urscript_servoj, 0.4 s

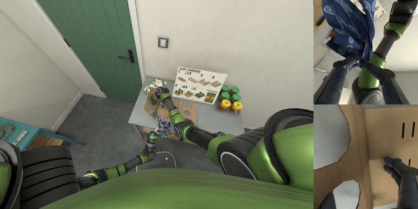R joints -13 22 62 29 -68 114, 595 -66 802, -2 -12 -99, -33 -94 12, 81, tips 0 -48 146, 12 50 147, -12 50 146. L joints -63 -17 78 -147 -81 20, 330 -94 972, 58 -77 24, 42 54 73, 0, tips 0 -5 142, 12 -13 151, -12 -25 145. Torso joints 695. Base. Head -6 60. Camera 94 -5 1685, 50 -5 -86, -10 -99 0
servoj([-0.2261, 0.3803, 1.0906, 0.5146, -1.1793, 1.9944]) # right
rq_move(91) # right
set_thumb([0.000, -0.048, 0.146]) # right
set_index([0.012, 0.050, 0.147]) # right
set_middle([-0.012, 0.050, 0.146]) # right
servoj([-1.1064, -0.3043, 1.3580, -2.5735, -1.4218, 0.3449]) # left
rq_move(255) # left
set_thumb([0.000, -0.005, 0.142]) # left
set_index([0.012, -0.013, 0.151]) # left
set_middle([-0.012, -0.025, 0.145]) # left
set_torso([0.695])
set_base([0.000, 0.000, 0.0000])
set_head([-0.1037, 1.0457])

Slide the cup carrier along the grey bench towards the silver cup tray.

servoj([-0.2018, 0.3873, 1.0247, 0.5961, -1.1239, 1.9330]) # right
rq_move(89) # right
set_thumb([0.000, -0.052, 0.146]) # right
set_middle([-0.012, 0.044, 0.151]) # right
servoj([-1.1137, -0.3073, 1.3671, -2.5783, -1.4210, 0.3410]) # left
set_thumb([0.000, -0.024, 0.129]) # left
set_index([0.012, 0.022, 0.133]) # left
set_middle([-0.012, -0.024, 0.145]) # left
set_torso([0.694])
set_base([0.000, 0.000, 0.0002])
set_head([-0.1057, 1.0443])
